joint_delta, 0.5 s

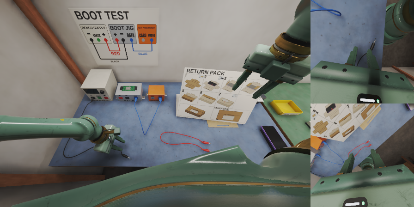R joints 130 88 -100 138 -120 134 -129, 277 -351 354, 0 0 -100, -74 -67 0, 50. L joints 87 44 -126 123 86 -46 -23, 284 123 57, -16 -37 -91, -92 40 0, 28. Torso joints 375. Base. Head -13 55. Camera 123 -16 601, 56 -13 -82, -22 -97 0

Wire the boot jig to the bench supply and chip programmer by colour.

R499500499500500499500500 L450515508523476463431500 B500500500
